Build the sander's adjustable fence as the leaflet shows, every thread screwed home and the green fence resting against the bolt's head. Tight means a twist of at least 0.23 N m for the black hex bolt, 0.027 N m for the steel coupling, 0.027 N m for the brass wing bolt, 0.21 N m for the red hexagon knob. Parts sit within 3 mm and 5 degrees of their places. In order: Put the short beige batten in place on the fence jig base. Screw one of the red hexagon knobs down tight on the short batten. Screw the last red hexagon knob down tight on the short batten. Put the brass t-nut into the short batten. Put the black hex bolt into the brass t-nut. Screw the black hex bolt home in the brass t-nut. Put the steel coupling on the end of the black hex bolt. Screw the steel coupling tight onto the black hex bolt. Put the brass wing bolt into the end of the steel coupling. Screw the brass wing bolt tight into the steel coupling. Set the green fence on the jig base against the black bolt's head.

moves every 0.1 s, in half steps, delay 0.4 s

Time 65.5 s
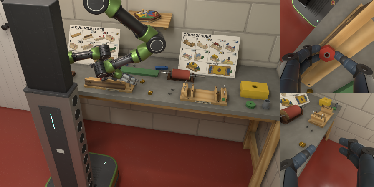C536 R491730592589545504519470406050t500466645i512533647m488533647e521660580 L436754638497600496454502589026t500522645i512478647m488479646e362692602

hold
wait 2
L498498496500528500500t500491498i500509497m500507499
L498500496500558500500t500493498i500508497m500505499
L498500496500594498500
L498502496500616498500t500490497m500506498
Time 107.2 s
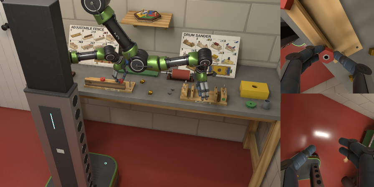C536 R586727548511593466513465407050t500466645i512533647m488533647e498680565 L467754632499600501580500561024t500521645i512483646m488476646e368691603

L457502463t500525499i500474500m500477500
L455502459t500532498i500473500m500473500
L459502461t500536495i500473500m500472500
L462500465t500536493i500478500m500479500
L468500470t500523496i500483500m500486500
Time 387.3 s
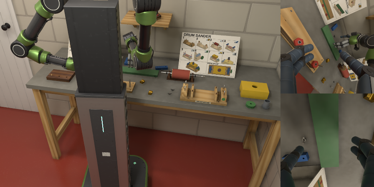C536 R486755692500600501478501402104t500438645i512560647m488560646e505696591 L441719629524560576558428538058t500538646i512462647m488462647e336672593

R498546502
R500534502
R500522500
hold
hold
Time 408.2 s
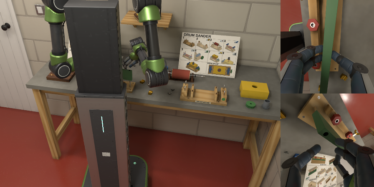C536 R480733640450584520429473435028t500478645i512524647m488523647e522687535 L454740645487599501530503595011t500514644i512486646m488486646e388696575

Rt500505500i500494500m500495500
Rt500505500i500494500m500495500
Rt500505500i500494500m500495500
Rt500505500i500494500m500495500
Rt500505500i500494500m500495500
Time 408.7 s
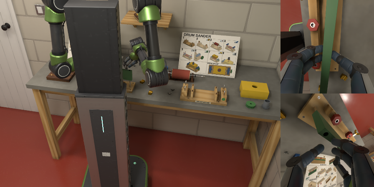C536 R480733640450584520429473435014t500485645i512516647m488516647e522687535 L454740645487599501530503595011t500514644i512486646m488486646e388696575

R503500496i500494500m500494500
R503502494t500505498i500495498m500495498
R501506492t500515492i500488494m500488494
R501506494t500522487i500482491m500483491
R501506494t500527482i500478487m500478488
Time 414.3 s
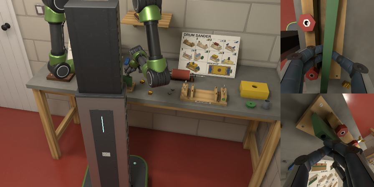C536 R479747639449584520429473435000t500502642i512500644m488500644e523687535 L454753644489599501530503595011t500514645i512486646m488486646e387696573

R498512500i500483491m500484491 L498504500
Rt500519487i500483490 L500504500
R500512498
R502500500t500520486i500482490m500483490 L500500500
Rt500521486m500482490
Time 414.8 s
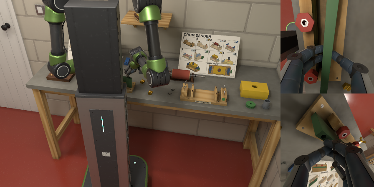C536 R479749639449584520429473435000t500502642i512501644m488500644e523687535 L453755644489599501530503595011t500514645i512486646m488486646e387696573

hold
Rt500520486
R500500498t500518488i500483491m500484491
Rt500517488i500484491m500485491
hold
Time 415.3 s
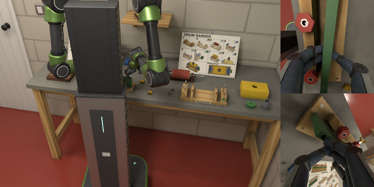C536 R479749639450584520429473435000t500502641i512501644m488500644e523687535 L453755644489599501530502595011t500514645i512486646m488486646e387696573

hold
Rt500518488i500483491m500484491
Rt500519487i500483490
Rt500518488i500483491
hold
Rm500485491
Rt500517489i500484492m500485492
hold
Rt500516490i500485492m500486493
Rt500514491i500487493m500488493
Rt500513492m500488494
hold
Rt500514491m500487493
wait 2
R500500500
R500492498498498502500
R500480498493496503500
R502466498489494504500 L500500498500498500500
R506456499485494506500 L499500496500496500500
R513450496481492507500 L499500494500494500500
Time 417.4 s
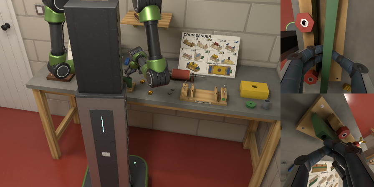C536 R479748639450584520429473435000t500502642i512501645m488501645e523687535 L453755644489599501530502595011t500514645i512486646m488486646e387696573

R519448493479490507500 L497498491500492500500
R526448490478490509500 L496498489500492500500
R534450487476488508500 L496500489500492502500
R541452484476488508500 L498500489500492500500
R546456481476488508500 L499500492500492500500
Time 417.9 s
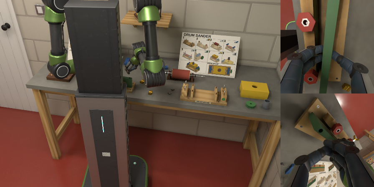C536 R481741638446583510433464435000t500502642i512501645m488501645e518688536 L453755644489599501528502596011t500514645i512486646m488486646e387696573

R546464481479490507500 L497500491500494500500
R546470481481492507500 L497500491500496502500
R541476482485492506500 L499500494500496502500
R535480483487494504500 L499500496
R522488487491496503500
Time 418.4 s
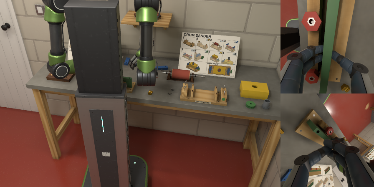C536 R488731635441580492440450437000t500502642i512501645m488501645e508691542 L453755642489599500523502597011t500514645i512486646m488486646e386696573

R511494494 L499500496500498500500
hold
R500498498
hold
hold
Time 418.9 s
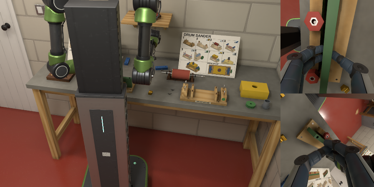C536 R496727632438577482445442440000t500502642i512501645m488501645e503693548 L453755642489599500521502598011t500514645i512486646m488486646e386696573

hold
hold
R498500500
hold
hold
Lm500525488
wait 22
L501500496
L501500496500498500500
hold
hold
hold
hold
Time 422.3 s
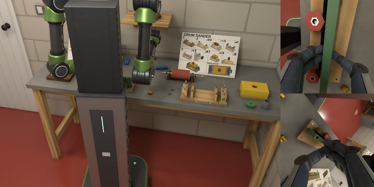C536 R496727632438577482445442440000t500502642i512501645m488501645e503693549 L453755641489599500520502598011t500514645i512486646m488486646e386696573

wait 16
L500498498
hold
hold
hold
hold
hold
hold
hold
hold
Rt500512492i500489494m500490494 Lt500481491i500518491m500516494
Rt500497499i500503499m500503499 Lt500497499i500503499m500503499
Rt500475504i500520502m500521502 Lt500501500i500499500m500499500
Rt500466504i500527502m500527502 Lt500502500i500498500m500498500
Lt500503500i500497500m500497500
Rt500483501i500518501m500517501 Lt500506500i500494500m500494500
Ri500510500 Lt500514500i500488500m500488500
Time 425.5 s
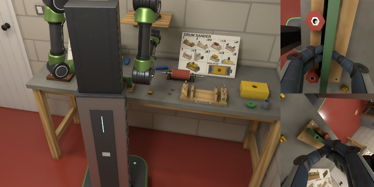C536 R496727632438577482445442440000t500500641i512503645m488503644e503693549 L453755641489599500519502598013t500516645i512485646m488485646e386696573

Lt500511500
hold
hold
hold
Li500499500
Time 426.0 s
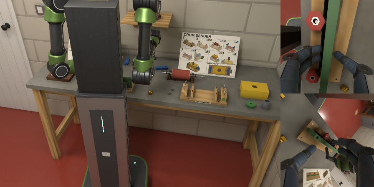C536 R496727632438577482445442440047t500467646i512532647m488531647e503693549 L453755641489599500519502598033t500526645i512477646m488476646e386696573

L498490500
L498464500
L490436500
L473416502
L446416505500498500500
L417434509
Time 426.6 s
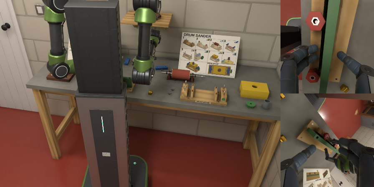C536 R496727632438577482445442440049t500466646i512533647m488532647e503693549 L453754641489599500519502598042t500530645i512472646m488471646e386696573

L399454510502496502500
L397472507504496503500
L404480504504494501500
L417484501504494501500
L428486496504496501500
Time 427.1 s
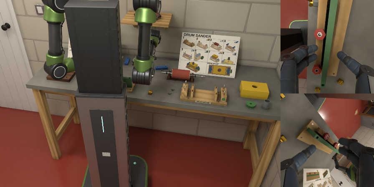C536 R496727632438577482445442440049t500466646i512533647m488532647e503693549 L443739643489599500518502598042t500530645i512471646m488471646e383695569

L442490497504496503500
L456494497
L474496498
L488498498502500500500
hold
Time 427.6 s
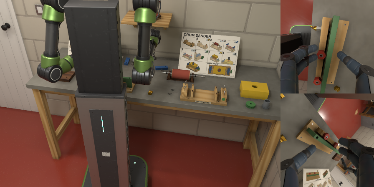C536 R496727632438577482445442440049t500466646i512533647m488532647e503693549 L425735644489599502515500599042t500530645i512471646m488471646e380691556

hold
hold
hold
hold
hold
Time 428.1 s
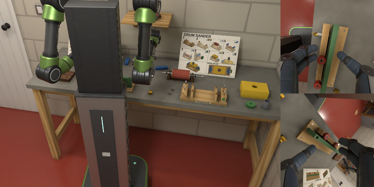C536 R496727632439577482445442440049t500466646i512533647m488532647e503693549 L420735643488599503514499599042t500530645i512471646m488471646e380690551

L500500500
hold
hold
hold
hold
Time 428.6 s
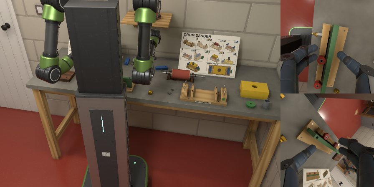C536 R496727632439577482445442440049t500466646i512533647m488532647e503693549 L420735643488599503514499599042t500530645i512471646m488471646e380690551

L500500498
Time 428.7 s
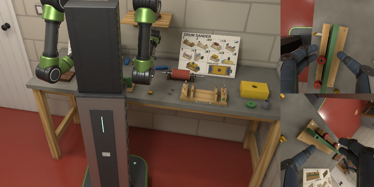C536 R496727632439577482445442440049t500466646i512533647m488532647e503693549 L420735643488599503514499599042t500530645i512471646m488471646e380690551

hold
hold
hold
hold
hold
hold
hold
L500500500
done
